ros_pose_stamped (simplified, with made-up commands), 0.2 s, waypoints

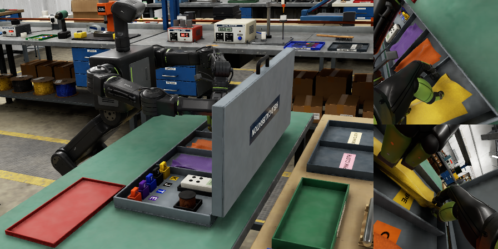R 683 -95 31, 31 31 -90, 0 95 32, 0, tips 15 42 123, 24 58 125, 6 57 125, -10 43 56, -22 42 51. L 510 -101 47, 5 31 -95, 0 95 31, 40, tips 15 -19 125, 24 -74 125, 7 -74 125, -10 -40 66, -21 -40 58. Base. Camera 1189 -1685 679, -43 84 -34, 90 44 -5
right_pose: {position: {x: 0.6827, y: -0.0947, z: 0.0311}, orientation: {x: 0.028, y: 0.974, z: 0.161, w: 0.157}}
right_gripper: {position: 0.0002}
right_thumb: {thumb_x: 0.0149, thumb_y: 0.0419, thumb_z: 0.1231}
right_index: {index_x: 0.0240, index_y: 0.0576, index_z: 0.1250}
right_middle: {middle_x: 0.0056, middle_y: 0.0565, middle_z: 0.1251}
right_ring: {ring_x: -0.0105, ring_y: 0.0431, ring_z: 0.0556}
right_little: {little_x: -0.0218, little_y: 0.0418, little_z: 0.0508}
left_pose: {position: {x: 0.5101, y: -0.1006, z: 0.0470}, orientation: {x: 0.006, y: 0.987, z: 0.156, w: 0.027}}
left_gripper: {position: 0.0399}
left_thumb: {thumb_x: 0.0149, thumb_y: -0.0194, thumb_z: 0.1248}
left_index: {index_x: 0.0235, index_y: -0.0742, index_z: 0.1255}
left_middle: {middle_x: 0.0065, middle_y: -0.0744, middle_z: 0.1254}
left_ring: {ring_x: -0.0098, ring_y: -0.0399, ring_z: 0.0658}
left_little: {little_x: -0.0215, little_y: -0.0397, little_z: 0.0584}
base: {forward: 0.0000, left: 0.0000, turn_left: 0.000}

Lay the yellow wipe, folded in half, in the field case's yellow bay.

right_pose: {position: {x: 0.6826, y: -0.0946, z: 0.0311}, orientation: {x: 0.028, y: 0.974, z: 0.161, w: 0.156}}
right_gripper: {position: 0.0000}
right_thumb: {thumb_x: 0.0162, thumb_y: 0.0521, thumb_z: 0.1192}
right_index: {index_x: 0.0227, index_y: 0.0516, index_z: 0.1229}
right_middle: {middle_x: 0.0054, middle_y: 0.0506, middle_z: 0.1221}
right_ring: {ring_x: -0.0107, ring_y: 0.0433, ring_z: 0.0552}
right_little: {little_x: -0.0213, little_y: 0.0418, little_z: 0.0508}
left_pose: {position: {x: 0.5097, y: -0.0992, z: 0.0608}, orientation: {x: 0.006, y: 0.987, z: 0.156, w: 0.026}}
left_gripper: {position: 0.0470}
left_thumb: {thumb_x: 0.0151, thumb_y: -0.0156, thumb_z: 0.1249}
left_index: {index_x: 0.0235, index_y: -0.0772, index_z: 0.1255}
left_middle: {middle_x: 0.0065, middle_y: -0.0774, middle_z: 0.1254}
left_ring: {ring_x: -0.0099, ring_y: -0.0399, ring_z: 0.0662}
left_little: {little_x: -0.0213, little_y: -0.0398, little_z: 0.0585}
base: {forward: 0.0001, left: -0.0001, turn_left: 0.000}
